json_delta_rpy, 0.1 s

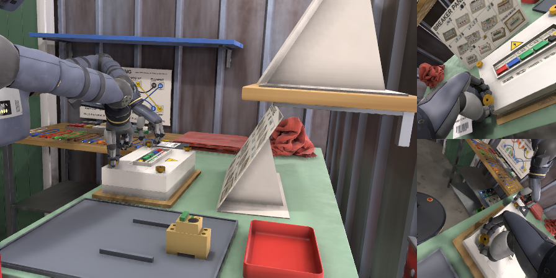R 435 -15 924, 1 -1 -100, -29 96 -1, 19, tips 15 28 124, 24 63 125, 6 61 125, -10 43 57, -22 42 51. L 469 256 923, -1 1 -100, -100 4 1, 19, tips 14 -30 124, 23 -63 125, 6 -63 125, -10 -43 56, -22 -42 51. Base. Camera 774 -968 1192, -8 98 -19, 99 9 5

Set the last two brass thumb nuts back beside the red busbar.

{"right": {"rotation": {"roll": 0.1, "pitch": 0.0, "yaw": -7.2}, "grip": 0.04}, "left": {"rotation": {"roll": 0.0, "pitch": -0.2, "yaw": -7.1}, "grip": 0.04, "index": {"index_x": 0.0, "index_y": -1.0, "index_z": 0.7}}}
